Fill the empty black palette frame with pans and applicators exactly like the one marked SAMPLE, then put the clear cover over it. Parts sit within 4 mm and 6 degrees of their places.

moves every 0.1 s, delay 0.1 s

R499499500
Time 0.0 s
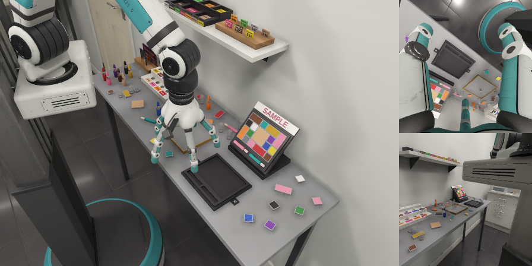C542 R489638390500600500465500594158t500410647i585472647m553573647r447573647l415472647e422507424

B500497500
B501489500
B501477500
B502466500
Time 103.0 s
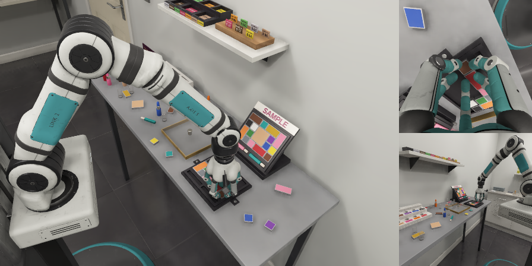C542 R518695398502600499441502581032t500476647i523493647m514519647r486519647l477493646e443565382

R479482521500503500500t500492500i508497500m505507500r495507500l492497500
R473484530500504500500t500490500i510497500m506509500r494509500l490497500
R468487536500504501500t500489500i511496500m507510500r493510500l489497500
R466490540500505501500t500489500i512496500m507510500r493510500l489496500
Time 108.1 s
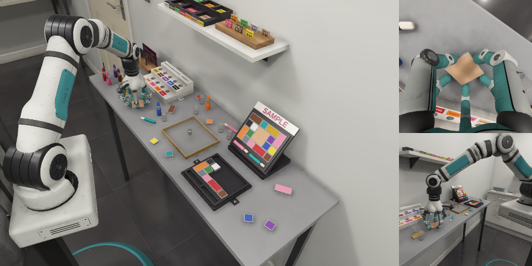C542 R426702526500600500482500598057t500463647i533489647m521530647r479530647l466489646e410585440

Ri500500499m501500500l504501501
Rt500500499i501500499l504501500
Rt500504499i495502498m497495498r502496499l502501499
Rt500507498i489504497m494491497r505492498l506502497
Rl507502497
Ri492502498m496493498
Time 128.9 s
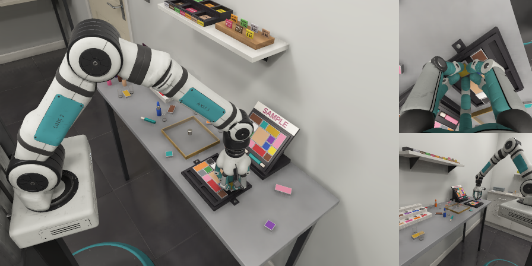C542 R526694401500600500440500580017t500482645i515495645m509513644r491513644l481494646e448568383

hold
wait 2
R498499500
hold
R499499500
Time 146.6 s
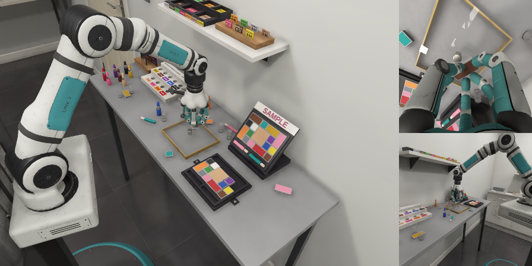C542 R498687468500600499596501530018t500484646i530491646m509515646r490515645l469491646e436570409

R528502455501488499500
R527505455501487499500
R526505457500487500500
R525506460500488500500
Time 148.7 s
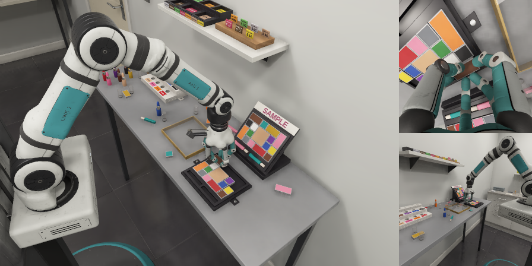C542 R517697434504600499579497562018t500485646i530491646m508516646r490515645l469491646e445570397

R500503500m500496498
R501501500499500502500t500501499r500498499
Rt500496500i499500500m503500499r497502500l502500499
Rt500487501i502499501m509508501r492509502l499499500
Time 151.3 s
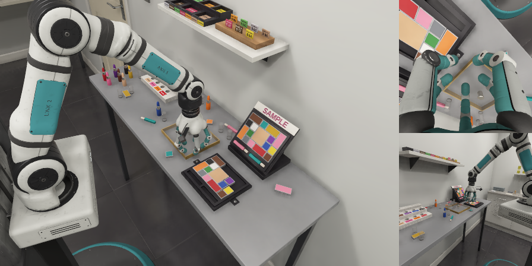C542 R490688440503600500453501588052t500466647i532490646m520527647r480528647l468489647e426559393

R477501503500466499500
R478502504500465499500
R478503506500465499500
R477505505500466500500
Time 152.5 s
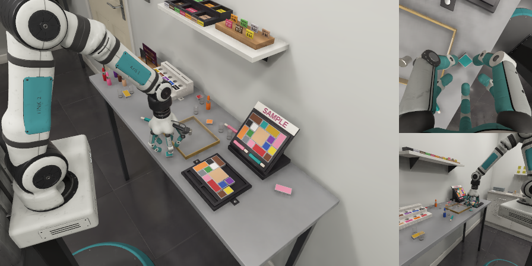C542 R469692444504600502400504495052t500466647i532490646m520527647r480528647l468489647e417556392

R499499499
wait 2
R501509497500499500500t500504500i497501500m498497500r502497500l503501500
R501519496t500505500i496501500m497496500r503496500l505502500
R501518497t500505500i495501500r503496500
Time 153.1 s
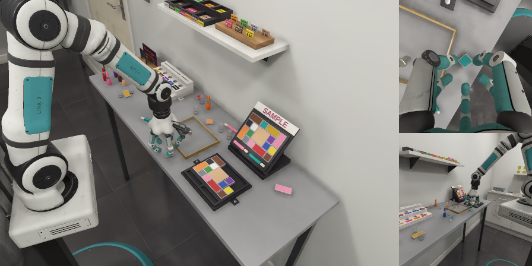C542 R469695444504600502400504494049t500468647i531490646m519526647r481527647l469489647e420557394

R500511499t500504500i495501500m497496500r503496500l505502500
R499508499t500503499i496501499m498497499r502496499l504501499
R499508499t500505498i494502497m496494497r504494497l507502497
R500506500t500503500i498501500m499498500r501498500l502501500
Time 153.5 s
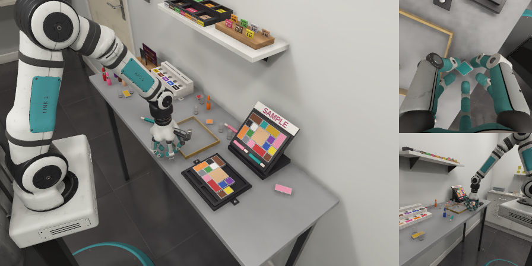C542 R469701444504600502400504494038t500473646i526492646m516522646r484522646l474491646e422559397

R500504500t500503501i498501501m498498501r502497501l503501501
Rt500503501i499500502m499499502
R499500499t500504501i497501501m498497501r502497501l504501501
Rt500505500i495501500m497496500r503496500l505502500
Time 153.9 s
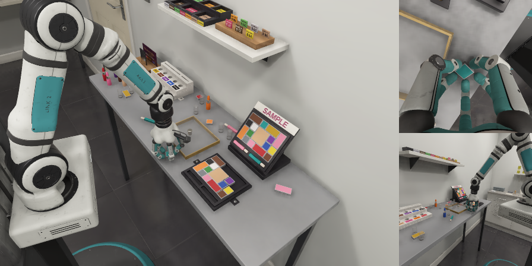C542 R469703444504600502400504494031t500477647i523492647m514519647r486519647l477492647e423559398

Rt500500499i495502500m497495500r501499500l505502500
R499499499t500499499i495502500m496495500l501501500
Ri497501500m499499499l501500499
Rt500506498i495502497m497496497r504494497l506502497
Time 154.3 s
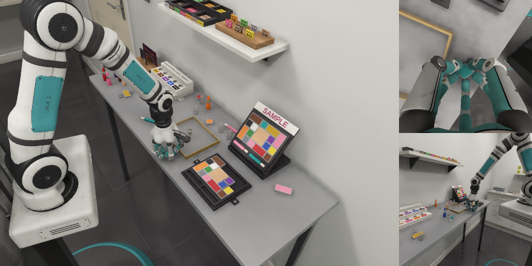C542 R469702444504600502400504494028t500477647i519493648m512516648r487519648l480493648e423559398

R500500499t500507498i495502496m497495496r505493496l508503496
Rm497495497
hold
Rt500505498i495501498m497495497l507502497
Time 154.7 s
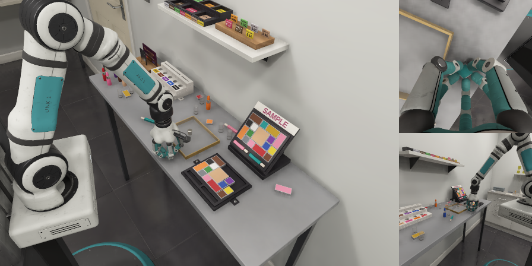C542 R469702444504600502400504494023t500480646i518495645m511515646r490516646l481495646e423559398

Rt500506498m497494497r502494498l507501497
R500500499i495501498m497495497r503494497l507501497
R501495498
R503488498500501500500l507502497
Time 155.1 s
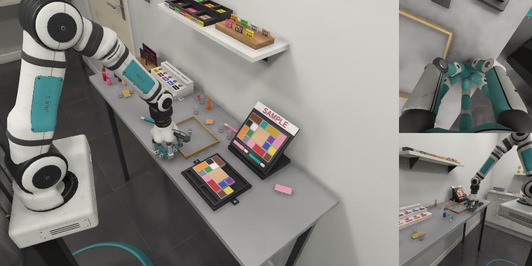C542 R469702444504600502400504494018t500483645i517495645m509514645r491515645l483495646e422559397

R510479496501506500500t500502499m499497499r501496499l505502498
R518473494501511501500t500501499i497501499r500498500l504501498
R529474490500517501500m500498500
R539478486500523501500m500498499
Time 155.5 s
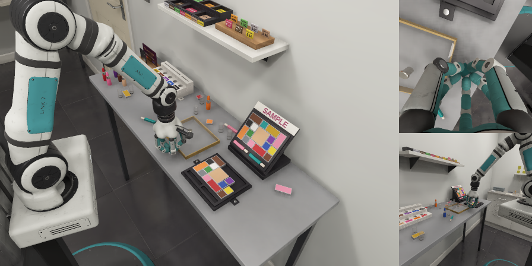C542 R475693443503600503400503506017t500482646i517494645m508513645r492513645l483495646e421557392

R545486483500526502500t500502499i496501498r500498499l505501498
R547494481500527502500m499497498r501497498l505501497
R548499481499528501500t500503498i495502497m498496498r501496498l506501497
R548501481499528501500t500502499i496501498m499497499r500497499l505501498
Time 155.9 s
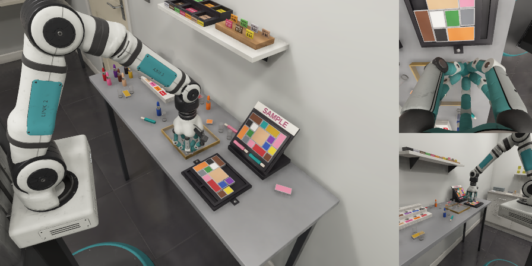C542 R496688435501600502411500545017t500482646i517494646m508513645r492513645l483495646e431561392

R547504482499527501500t500503498i495502497m499497498r501497498l506501497
R544507483499526500500m499496498
R537509487499522500500
R528509490500518500500
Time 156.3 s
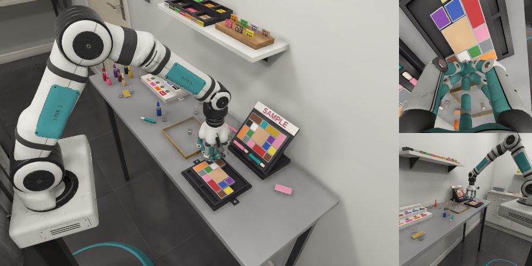C542 R516691428500600500436500577017t500482645i517495645m508513645r492513644l483495646e444568393

R519507493500512499500t500502500i497501499m500498500r500499500l504501498
R511504494500507499500
R505501497
R501500498500501499500t500502499
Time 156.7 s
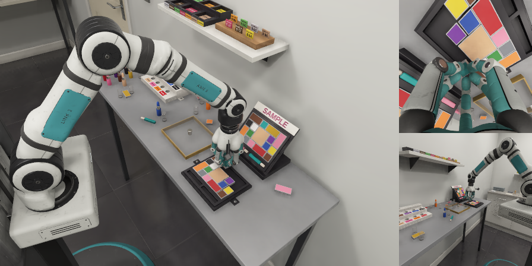C542 R524694426500600500449500586017t500482646i517495646m508513645r492513645l484495646e448571393

hold
hold
R497504499500497496500m500499499
R496509499501494492500t500501499i498500499r499499500l503500499
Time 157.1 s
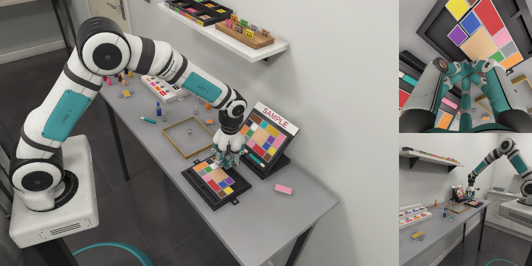C542 R524694426501600500449501586017t500482646i517495646m508513645r492513645l484495646e447570393

R497508500
R499505500500499498500
R497502499
R494500499
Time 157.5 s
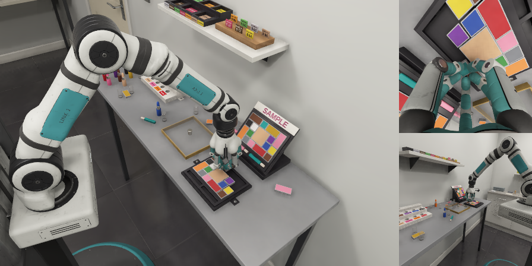C542 R523697426508600500445504583017t500482646i517495646m508513645r491513645l484495646e446570393

R496500500499500502500
R499501500498500504500
R500502500498500503500
R501501500
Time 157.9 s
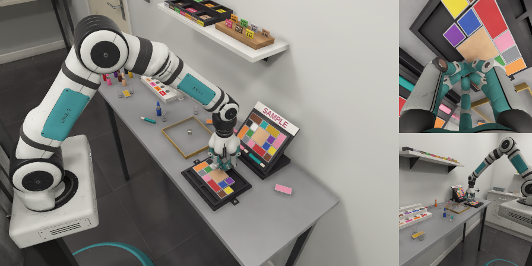C542 R522698426504600498445504583017t500482646i517495646m508513645r491513645l483495646e448571394

R501499500499500501500t500499500i500500499m502501500r499501500l501500499
Rt500497500i503498500m504504501r496504501l497499500
R499499499500500500500t500494501i505498501m505506502r495506502l494498501
Ri505498501m504506502
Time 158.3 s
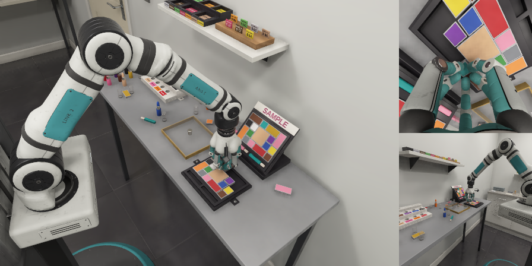C542 R522698427503600497445504583022t500480646i518494645m511515645r489515645l483495646e448571395

hold
Rl498499500
hold
hold
R498494500500501500500
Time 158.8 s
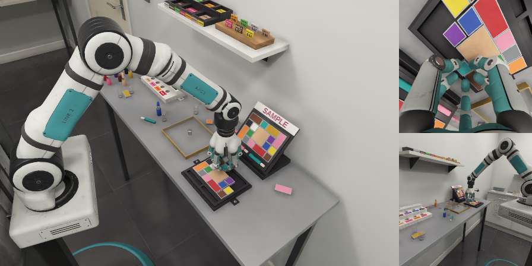C542 R522698427503600497445504583031t500476647i522493646m514519647r486519647l477493647e448571395

R495488503501502500500t500499500i502499500m501501500r499502500l498499500
R488483512501506500500t500495500i505498500m503504500r497505500l495498500
R482482521500510499500t500492500i508497500m505507500r495507500l492497500
R477485527500514499500t500489500i510497500m507509500r493509500l490497500
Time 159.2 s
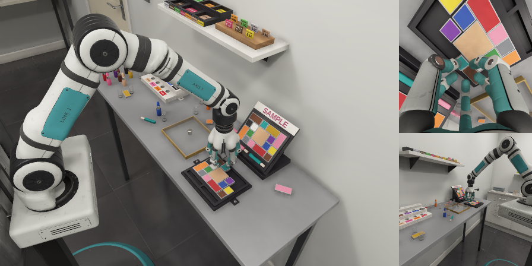C542 R519693431503600498451504587037t500473647i525492646m515521647r485521647l475492647e443568396

R473489531501517500500t500489500i511497500m507510500r493510500l489496500
R470491533501518500500t500489500i512496500m507510500r493510500l488496500
R469492534501518500500t500489500i512496500m507510500r493510500l488496500
R469494533501517501500t500489500i512496500m507510500r493510500l488496500
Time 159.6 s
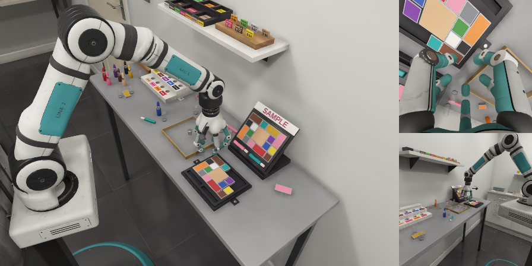C542 R506689445504600497475504597064t500460647i538488646m523532647r477532647l462488647e436565400

R469496532502517501500t500489500i512496500m507510500r493510500l489497500
R468497533502518500500t500489500i511496500m507510500r493510500l489497500
R468497535501518500500t500488500i511496500m507510500r493510500l489496500
R469498535501517501500t500488500i511496500m507510500r493509500l488496500
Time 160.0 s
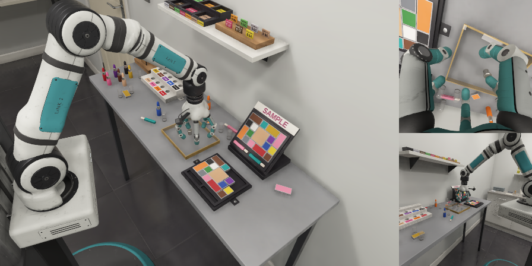C542 R492687460503600498502502600092t500446647i551483646m531544647r469544647l449484647e430565405

R470499534501517501500t500492500i508498500l492497500
R469499533502518500500m503504500
R468499532502518500500
R468499534501517501500
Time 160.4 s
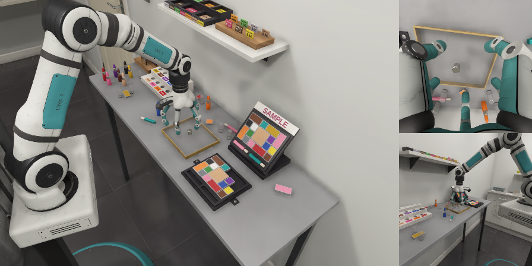C542 R479687476502600498528501596111t500436647i560481646m537552647r463551647l440480647e426566411

R468500536501517501500
R466500536501518501500
R464499535501518500500
R463500535501517500500
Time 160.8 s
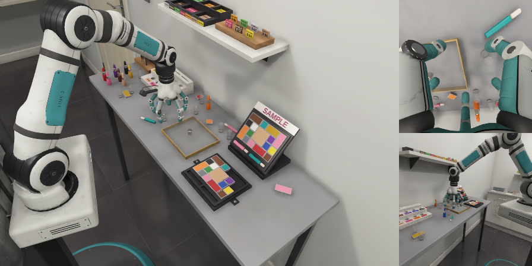C542 R464687492501600498553501585111t500436647i560481646m537552647r463551647l440480647e421569419

R462501536502517501500
R464500535502516501500
R466498535501516500500
R464499534501516500500
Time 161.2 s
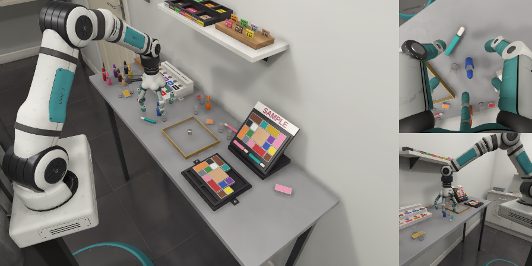C542 R448688508501600499573500568111t500436647i560481646m537552647r463551647l440480647e416574427

R462500534501516501500
R462499534501516501500
R462498534501516500500
R462499532501516500500
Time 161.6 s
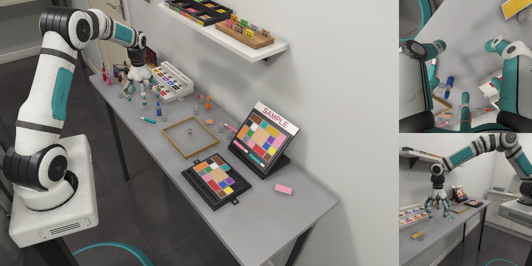C542 R431688524500600499588500548111t500436647i560481646m537552647r463551647l440480647e410580436

R463501530501515501500
R468502527501513501500
R474501522500511500500
R482500515500507500500
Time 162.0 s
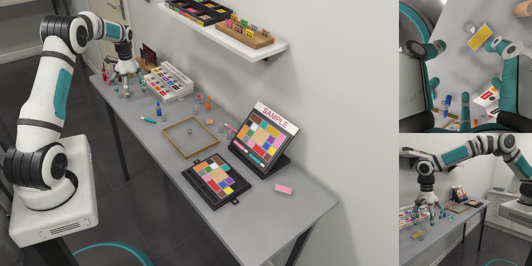C542 R416689537500600500596500527111t500436647i560481646m537552647r463551647l440480647e405589443

R489499508501504500500
R495499502
hold
hold
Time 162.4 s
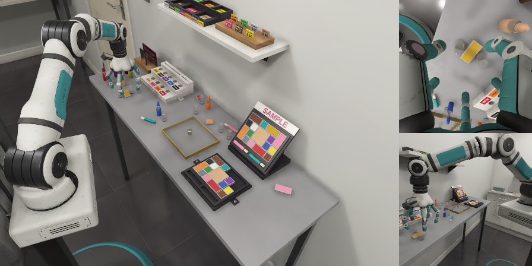C542 R412689541500600500598500522111t500436647i560481646m537552647r463551647l440480647e403591445

hold
R500506498
R500513497
R500518498
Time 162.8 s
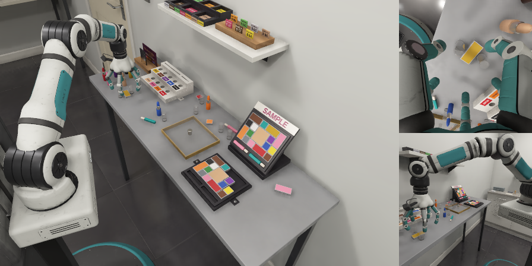C542 R412692540500600500598500522111t500436647i560481646m537552647r463551647l440480647e403592445

R500520498
R500520498
R500516498
R500512498
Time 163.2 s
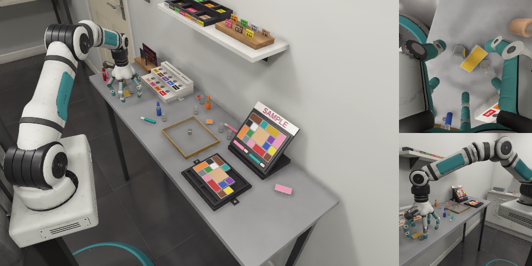C542 R412701540500600500598500522111t500436647i560481646m537552647r463551647l440480647e404595447

R500508498
R501503497
R502500494
R503499492
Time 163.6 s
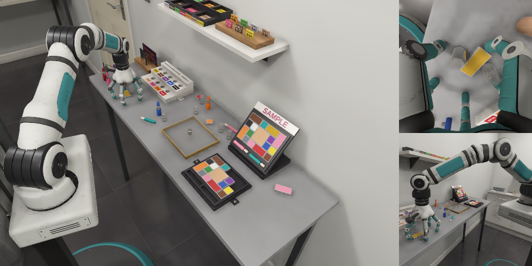C542 R413703539500600500598500522111t500436647i560481646m537552647r463551647l440480647e404595447

R504499490
R506499489
R507499488
R506499488
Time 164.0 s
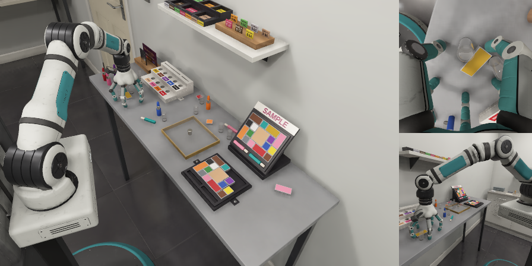C542 R415703535500600500598500522111t500436647i560481646m537552647r463551647l440480647e405592445

R506499488
R506499489
R505499489
R504498491
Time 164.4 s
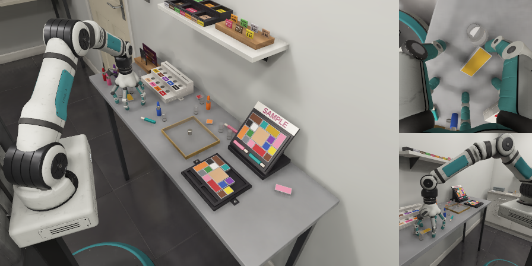C542 R418703530500600500598500522111t500436647i560481646m537552647r463551647l440480647e406588443

R503498494
R501495498
R499490500
R498485499
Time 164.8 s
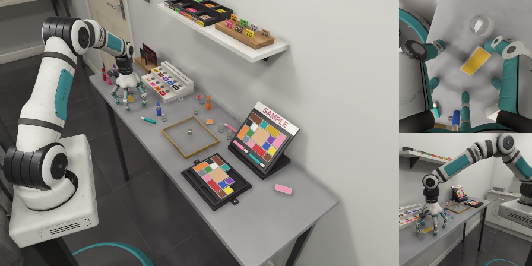C542 R418701529500600500598500522111t500436647i560481646m537552647r463551647l440480647e407587442

R497482499t500502500i498500500m500499500r501499500l501501500
R497481502500497500500t500505500i495502500m497496500r503496500l505502500
R498482505500494500500t500509500i491503500m495493500r505493500l508503500
R497487507500492500500t500511500i489503500m494491500r506491500l510503500
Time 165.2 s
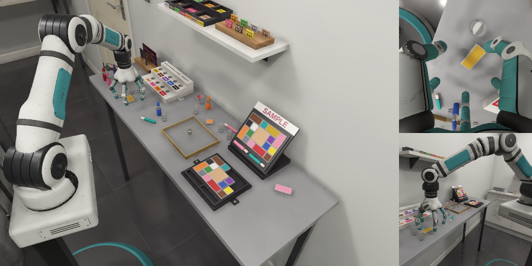C542 R418694531500600500596500526103t500441647i556482646m535549647r465548647l444482647e406585440

R496494508500490500500t500511500i489503500m493491500r507491500l511503500
R496498508500490500500t500511500i489504500m493490500r507491500l511504500
R497499507500492500500t500501500i498501500m499498500r502498500l502501500
R498499504500494500500t500504499i494502499m497495499r503495499l505502499
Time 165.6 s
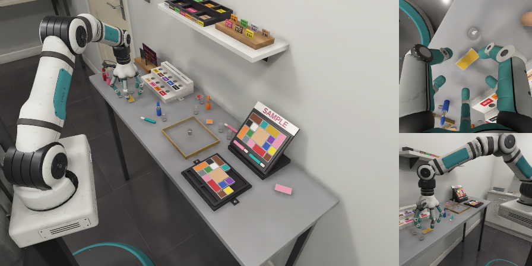C542 R416693534500600500592500540079t500453647i545486647m528539647r472539647l455485647e405587442

R498499502500496500500t500503500i498500500m499498500r501498500l502501500
Rt500505500i496501500m497496500r502496500l505501500
Ri497501499m497497499r503496499l504501499
Rt500501500i500501500m499499500r501499500l501500500
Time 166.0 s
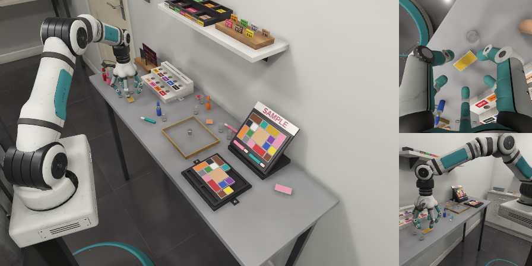C542 R416693535500600500590500543071t500457647i541486646m526535646r475535646l459486646e405588443

Rt500502500i499501500m499499500r501498500l502501500
R500501499i500500501
R501509499i499500500m499499500r501499500
R502517500t500505499i494502499m496494499r504494499l506502499
R501516500t500501500i498500500m499498500r501500500l501500500
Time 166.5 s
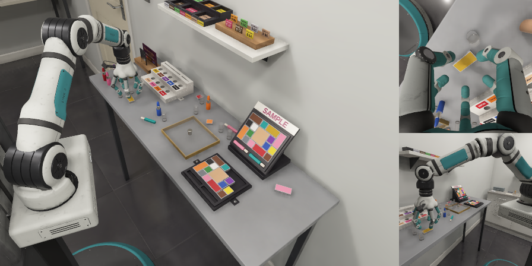C542 R416696535500600500590500543068t500458647i541487646m525535646r475534647l460487646e406590444

R499510499t500503499i496501499m498497499r503496499l504501499
R499507498t500498501i501499501m501501501r499502501l499499501
R500507498t500501501i500500501m500500501r500499501l501500501
R500505498t500504501i497501501m498497501r502497501l503501501
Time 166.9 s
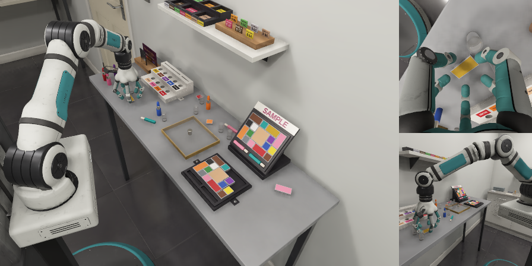C542 R416701536500600500590500543063t500460646i538487646m524532646r477531646l462488646e406592445

R499503499t500506500m497496500r503496500l505502500
R499501499t500506500i495502500m497495500r504495500l505502500
Rt500506500i495502500m497495500r504495500l505502500
Rt500506500i498501500m497496500r504495500l502501500
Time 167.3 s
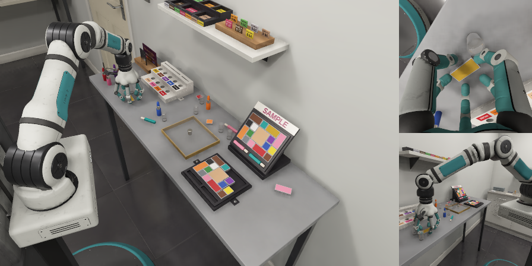C542 R416703536500600500590500543053t500466647i535489647m521528647r480527647l466489647e406592445

Rt500506500i500500499m496496500r504495500l500500499
Rt500506499m496496499r504495499l500500499
Rt500506500m497496500r504495500
Rt500505500m497496500r503495500
